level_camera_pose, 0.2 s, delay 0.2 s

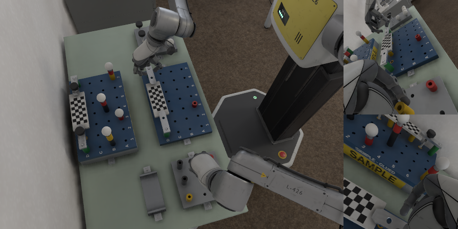R -81 865 629, 22 98 1, -95 21 -21, 13, tips 17 31 122, 18 72 123, 7 48 68, -11 46 61. L 99 856 236, 0 100 0, 50 0 -86, 13, tips 16 -35 135, 25 -64 136, 6 -63 136, -11 -44 64. Base. Camera 946, 0 89 46, 100 0 0
R480716407522598501405521479013t500500500i500500500m500500500r500500500 L525714309500600500550500414013t500500500i500500500m500500500r500500500 B500500500

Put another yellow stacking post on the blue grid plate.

R480706411517598505412517456019t499495500i499503500m500499511r500498509 L522713335500600500550500414000t500493498i499504499m500502499r500499499
